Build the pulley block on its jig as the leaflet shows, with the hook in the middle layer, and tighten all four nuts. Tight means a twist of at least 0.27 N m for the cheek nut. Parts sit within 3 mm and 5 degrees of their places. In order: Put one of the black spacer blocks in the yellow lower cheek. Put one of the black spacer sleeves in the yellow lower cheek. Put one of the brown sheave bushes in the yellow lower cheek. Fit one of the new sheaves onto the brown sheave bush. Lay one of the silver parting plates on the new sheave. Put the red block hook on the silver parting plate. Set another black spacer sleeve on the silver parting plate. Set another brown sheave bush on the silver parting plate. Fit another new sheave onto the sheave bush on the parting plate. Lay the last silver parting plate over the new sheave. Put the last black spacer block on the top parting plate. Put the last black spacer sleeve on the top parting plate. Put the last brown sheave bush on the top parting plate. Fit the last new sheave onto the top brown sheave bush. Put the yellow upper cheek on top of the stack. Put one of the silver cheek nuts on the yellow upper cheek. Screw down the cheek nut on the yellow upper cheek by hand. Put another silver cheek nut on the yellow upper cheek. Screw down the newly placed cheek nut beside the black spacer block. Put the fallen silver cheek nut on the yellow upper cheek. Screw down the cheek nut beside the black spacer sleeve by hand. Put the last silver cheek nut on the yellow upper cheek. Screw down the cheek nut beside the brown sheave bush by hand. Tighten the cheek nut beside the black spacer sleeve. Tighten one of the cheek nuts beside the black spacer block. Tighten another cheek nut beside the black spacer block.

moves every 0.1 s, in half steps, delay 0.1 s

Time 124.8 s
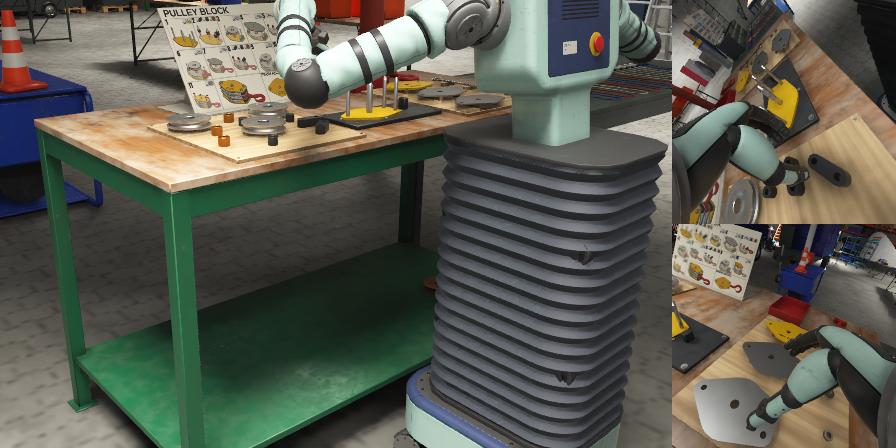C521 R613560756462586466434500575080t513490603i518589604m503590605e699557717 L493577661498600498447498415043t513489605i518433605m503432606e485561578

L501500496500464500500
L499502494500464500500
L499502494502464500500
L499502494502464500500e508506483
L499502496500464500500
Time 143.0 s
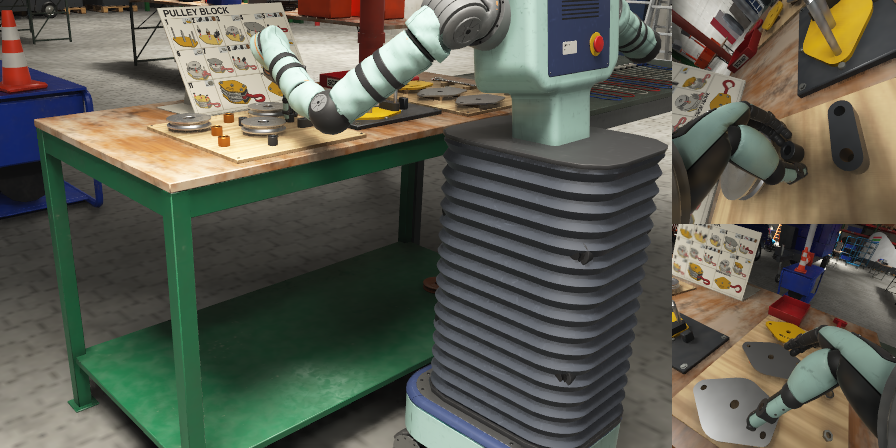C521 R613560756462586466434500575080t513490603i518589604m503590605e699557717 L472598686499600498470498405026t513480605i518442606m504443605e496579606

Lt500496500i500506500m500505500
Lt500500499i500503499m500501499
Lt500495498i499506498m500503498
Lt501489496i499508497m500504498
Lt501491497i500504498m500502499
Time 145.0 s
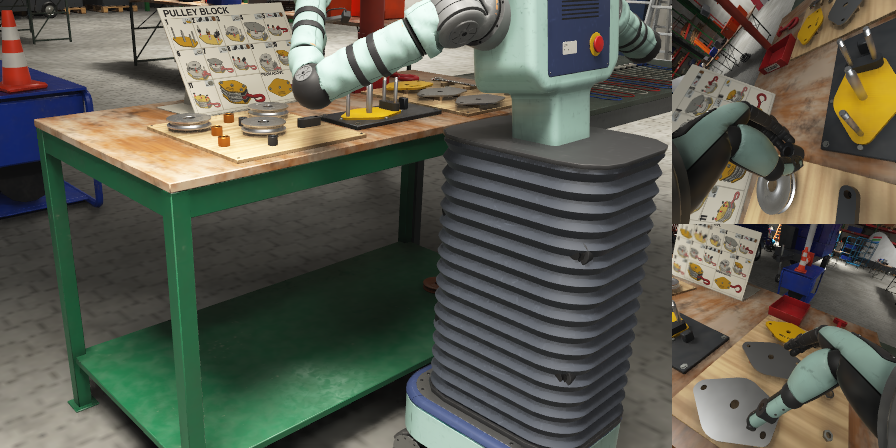C521 R613560756462586466434500575080t513490603i518589604m503590605e699557717 L495568690499600498501498400015t513475604i517448605m503447605e488566609

L568510510500486498500
L544516506
L524516502
L511506498t500490497i500506498m501504498
Lt500492499i500505499m501503499
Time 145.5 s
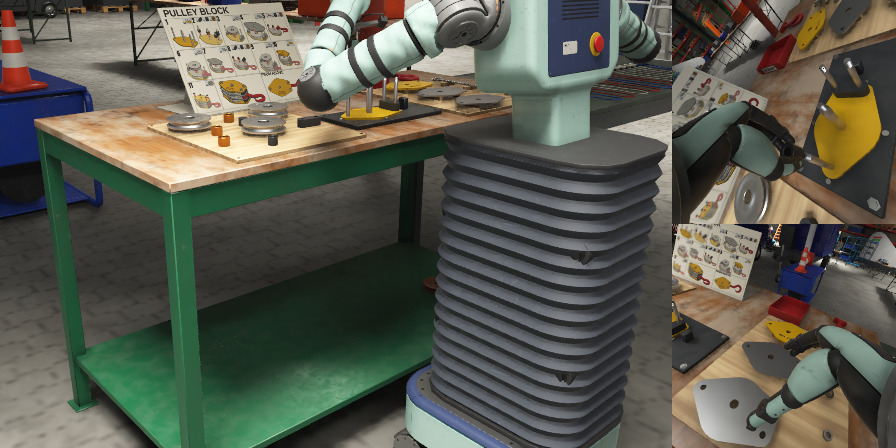C521 R613560757462586466434500575080t513490603i518589604m503590605e699557717 L509572693500600498510498400015t513475604i517448605m503448605e490569612

hold
Lt500492498
hold
hold
L497498495
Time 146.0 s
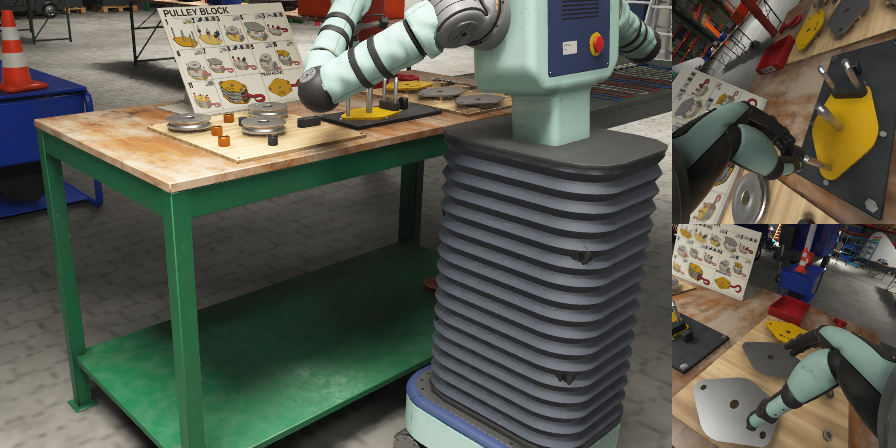C521 R613560757462586466434500575080t513490603i518589604m503590605e699557717 L509572693500600498509498400016t513476604i518448605m504447605e490569612

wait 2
L500496498
hold
L500498498
L502500499502500500500
L504504499
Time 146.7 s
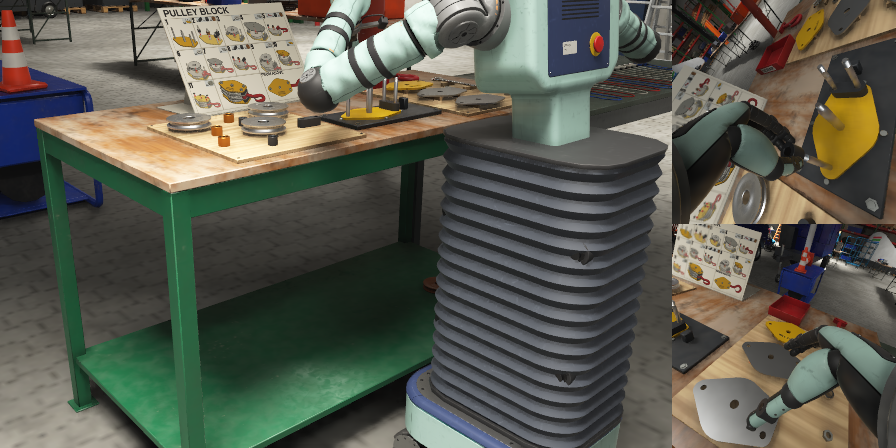C521 R613560757462586466434500575080t513490603i518589604m503590605e699557717 L509572693500600498509498400016t512476604i518448605m504447605e490569612

L502506499
L500508498
L499508498
L499508498
L500506498
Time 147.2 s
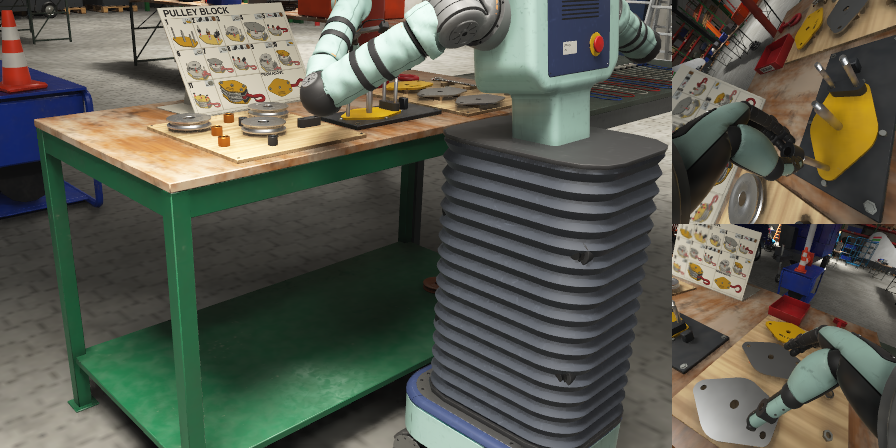C521 R613560757462586466434500575080t513490603i518589604m503590605e699557717 L509575693500600498509498400016t512476604i518448605m504447605e491571611

L502506499
L503508497
L501508496
L500506498
L500504498
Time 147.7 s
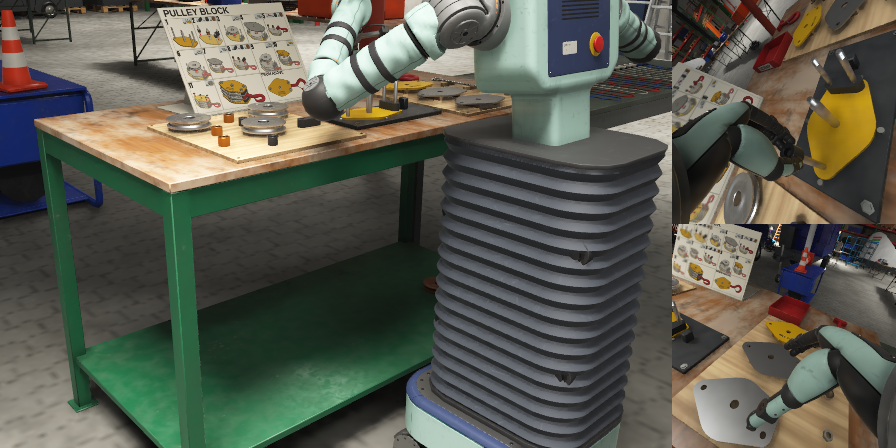C521 R613560756462586466434500575080t513490603i518589604m503590605e699557717 L509578693500600499509499400016t512476604i518448605m504447605e492573611

L500502498
hold
hold
L500512498
L501530496e520528492
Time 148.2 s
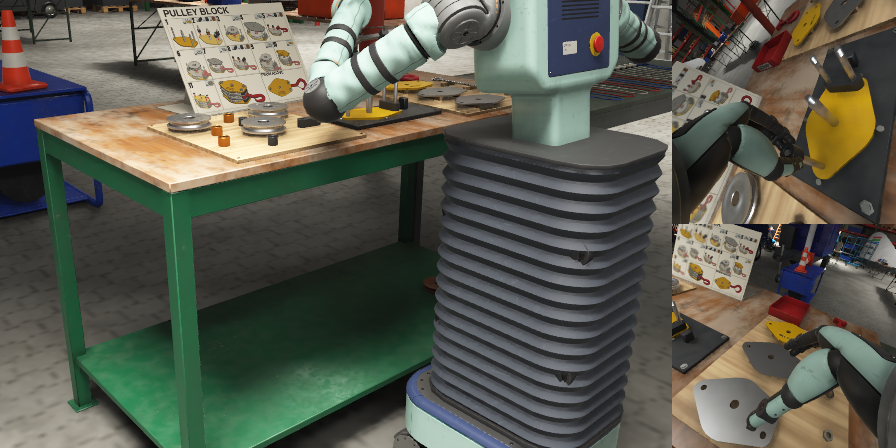C521 R613560756462586466434500575080t513490603i518589604m503590605e699557717 L509579693500600499509499400016t512476604i518448605m504447605e493574610

L501538494
L501540494
L501542496t502491498m500504498
L500540498t502490497i500505498m500505497
L500534498t502488497i500506498
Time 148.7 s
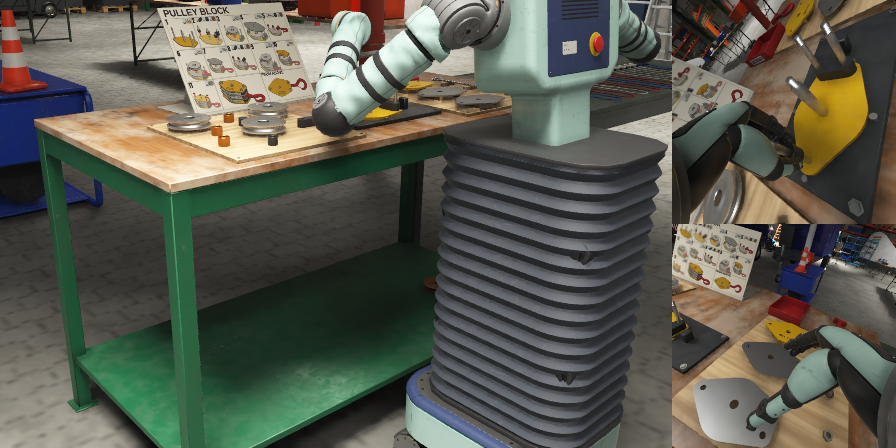C521 R613560757462586466434500575080t513490603i518589604m503590605e699557717 L509590693500600499509499400016t512476604i518448605m504447605e498581607

L500526498i499507498m500505498
L500512498t501492498i499504499m500504499
L500502498
hold
hold
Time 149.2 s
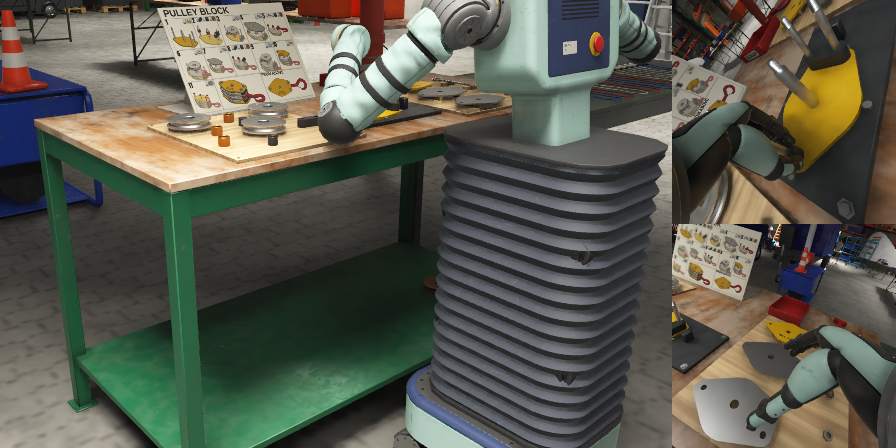C521 R613560757462586466434500575080t513490603i518589604m503590605e699557717 L509596693500600499509499400015t513476604i518448605m503447605e500584605

L499496498t500496499i500502499m500502499
L499494498t500499500i500501500m501500500
L500490498t500501500i500499500m500499500
L500482498t500502500i500498500m500498500
L500464500t500502500i500498500m500498500
